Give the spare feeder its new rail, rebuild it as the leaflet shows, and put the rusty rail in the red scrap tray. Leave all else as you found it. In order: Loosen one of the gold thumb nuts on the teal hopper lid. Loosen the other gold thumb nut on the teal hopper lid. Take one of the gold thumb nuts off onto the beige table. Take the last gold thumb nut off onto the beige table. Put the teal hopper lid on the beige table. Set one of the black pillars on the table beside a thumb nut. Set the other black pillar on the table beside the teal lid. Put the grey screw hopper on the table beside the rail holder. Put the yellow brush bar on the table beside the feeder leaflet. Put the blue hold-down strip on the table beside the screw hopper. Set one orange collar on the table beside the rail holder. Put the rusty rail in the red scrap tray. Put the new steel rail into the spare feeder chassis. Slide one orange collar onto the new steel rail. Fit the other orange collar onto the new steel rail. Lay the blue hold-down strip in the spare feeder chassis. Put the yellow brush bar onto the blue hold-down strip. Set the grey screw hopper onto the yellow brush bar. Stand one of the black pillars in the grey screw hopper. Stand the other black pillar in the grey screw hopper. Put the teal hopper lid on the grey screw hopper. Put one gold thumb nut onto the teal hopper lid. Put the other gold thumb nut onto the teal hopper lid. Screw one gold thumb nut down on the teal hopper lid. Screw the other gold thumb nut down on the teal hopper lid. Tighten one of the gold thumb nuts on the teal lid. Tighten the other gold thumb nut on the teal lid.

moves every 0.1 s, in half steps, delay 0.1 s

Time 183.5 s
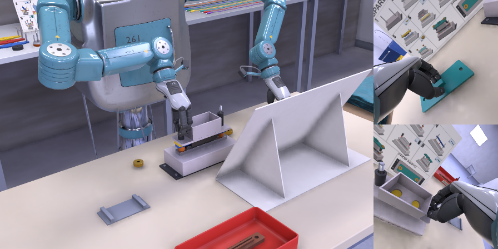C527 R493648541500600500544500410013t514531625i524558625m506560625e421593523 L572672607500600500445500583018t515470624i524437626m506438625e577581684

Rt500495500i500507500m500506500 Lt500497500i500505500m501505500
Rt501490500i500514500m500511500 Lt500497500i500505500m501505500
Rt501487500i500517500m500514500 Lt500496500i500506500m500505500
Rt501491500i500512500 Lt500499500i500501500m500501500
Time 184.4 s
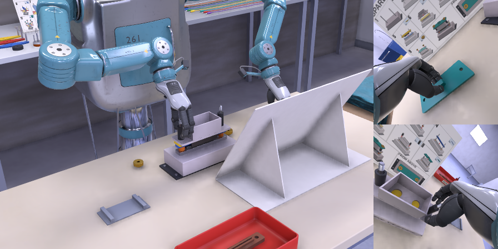C527 R493648541500600500544500410043t515517625i524576625m506576625e421593523 L572672607500600500445500583009t515467624i523443625m506443625e577581684

R500466500e502476493 L500480500m500508497
R498436500500498500500e499464490 L500458498
R488426495500488500500e478454485 L497434497
R476434488500472500500e448454482 L492418492
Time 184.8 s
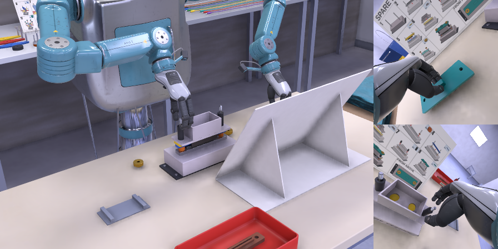C527 R493637541500600500547500412043t515517625i524576625m506576625e420586521 L572664606500600500444500583009t515467624i523443625m506443625e576578688

R453462479500448500500 L475416475
R435492473500426500500 L459422459
R433516482500418500500m501501500 L447430445e519484444
R443530496500416500500 L441438439e524478424
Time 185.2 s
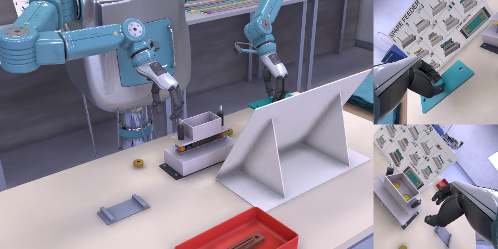C527 R481633537500600500583500444044t515517625i524576625m506576625e394580520 L564647599500600500445500583009t515467624i523443625m506443625e577575684

R456540507500416500500 L441442439
R466544513500416500500 L443442438
R465548517502416500500 L441444439
R464552520502418500500 L439448439
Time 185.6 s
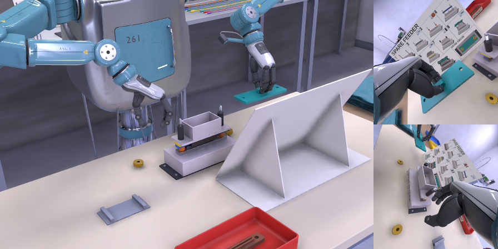C527 R472642539500600500600500503044t515517625i524576625m507577625e379579524 L552635586500600500444500583009t515467624i523443625m506443625e581570664

R464554522500422500500 L435462440
R466552521500424500500 L431476441e485482392
R471548518500426500500 L427486440e476486389
R475544515500432500500 L422494437e462492384
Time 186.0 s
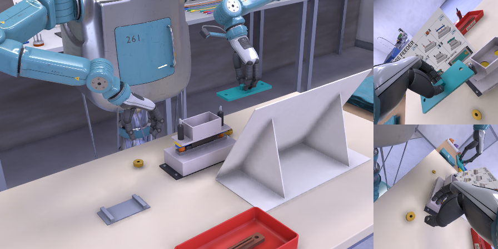C527 R465653544500600500583500556044t515517625i524576625m507577625e380581524 L537629573500600500444500583009t515467624i523443625m506443625e578567641

R481550513500452500500 L418500436e455500388
R486558510500478500500 L416498437e446502394
R491548506 L419500440498498500500e443508405
R497520503 L419500440e436506411
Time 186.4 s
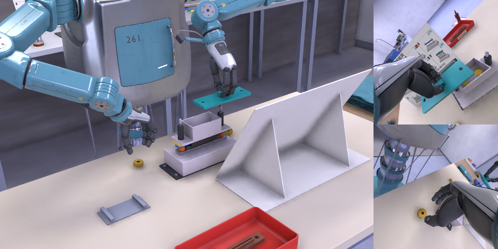C527 R462664546500600500569500572044t515517625i524576625m507577625e383586523 L519629559500600500444500583009t515467624i523443625m506443625e567567618

L431508449e443508430
L449516461
L472514478
L490508492
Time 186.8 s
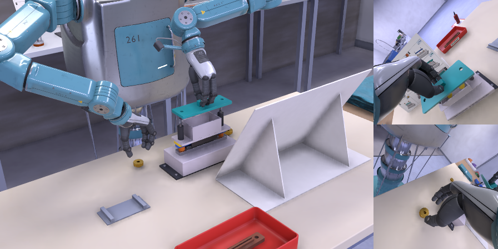C527 R462664546500600500569500572044t515517625i524576625m507577625e383586523 L508632551500600500444500583009t515467624i523443625m506443625e557569607

hold
hold
hold
R500518498 L502502500500502500500
R498536499 L501506498
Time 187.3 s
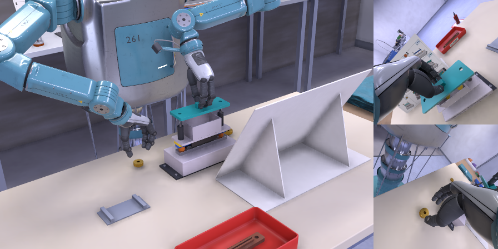C527 R462665546500600500569500572044t515517625i524576625m507577625e383587523 L507632551500600500444500583009t515467624i523443625m506443625e557570607

R498540500 L501510498
R500536500 L500512500
R500528500 L500512500
R500518500 L500510500
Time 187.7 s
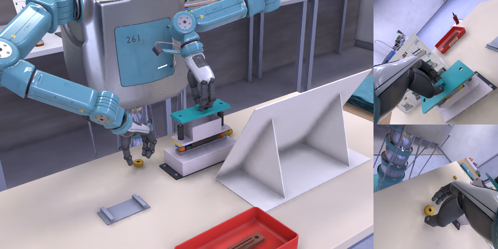C527 R462673546500600500569500572044t515517625i524576625m507577625e385591524 L508634550500600500444500583009t515467624i523443625m506443625e557571607

L500506500
hold
hold
hold
L500510500
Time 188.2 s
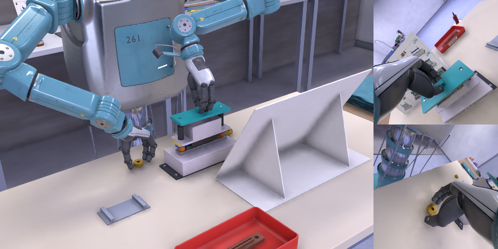C527 R462674546500600500569500572044t515517625i524576625m507577625e385592524 L508635550500600500444500583009t515467624i523443625m506443625e557572607

L500520500
L500520500
L500512500
L500506500
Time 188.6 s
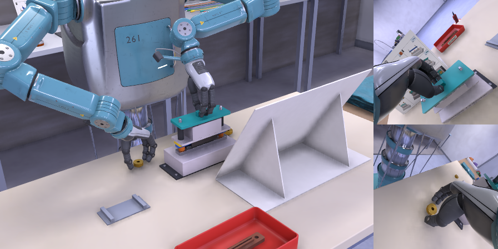C527 R462674546500600500569500572044t515517625i524576625m507577625e385592524 L508639550500600500444500583009t515467624i523443625m506443625e556574606

hold
hold
Rt500506500i500495500m500495500 Lt500492498i500504499m500504498
Lt500499500i500500501m500501500
